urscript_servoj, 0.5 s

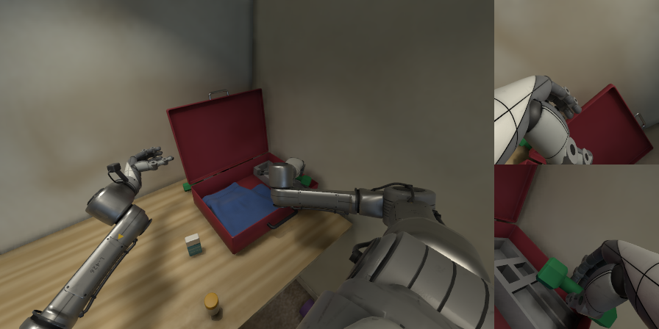R joints 5 68 -27 106 1 -93 105, 514 -666 961, 10 -41 -91, 28 -86 42, 14, tips 17 43 133, 24 73 135, 7 73 135, -12 72 131. L joints 51 6 -49 74 -1 -19 137, 744 -235 1146, 11 -99 -2, -99 -11 11, 59, tips 12 -13 134, 25 -88 135, 6 -89 136, -11 -89 131. Torso joints 810. Base. Head -41 36. Camera 122 -62 1525, 61 -54 -59, -66 -75 0
servoj([0.0825, 1.1783, -0.4718, 1.8457, 0.0246, -1.6149, 1.8305]) # right
rq_move(221) # right
set_thumb([0.017, 0.043, 0.133]) # right
set_index([0.024, 0.073, 0.135]) # right
set_middle([0.007, 0.073, 0.135]) # right
set_ring([-0.012, 0.072, 0.131]) # right
servoj([0.8940, 0.0973, -0.8557, 1.2904, -0.0137, -0.3320, 2.3990]) # left
rq_move(109) # left
set_thumb([0.012, -0.013, 0.134]) # left
set_index([0.025, -0.088, 0.135]) # left
set_middle([0.006, -0.089, 0.136]) # left
set_ring([-0.011, -0.089, 0.131]) # left
set_torso([0.810])
set_base([0.000, 0.000, 0.0000])
set_head([-0.7207, 0.6200])

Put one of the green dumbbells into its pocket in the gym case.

servoj([0.2747, 1.0612, -0.5290, 1.5332, 0.0005, -1.7347, 1.8799]) # right
rq_move(254) # right
set_thumb([0.015, 0.082, 0.111]) # right
set_index([0.022, 0.048, 0.126]) # right
set_middle([0.007, 0.059, 0.129]) # right
set_ring([-0.011, 0.066, 0.130]) # right
servoj([0.8915, 0.0979, -0.8556, 1.2931, -0.0155, -0.3313, 2.3986]) # left
set_index([0.025, -0.088, 0.136]) # left
set_ring([-0.011, -0.090, 0.131]) # left
set_torso([0.811])
set_head([-0.7190, 0.6201])
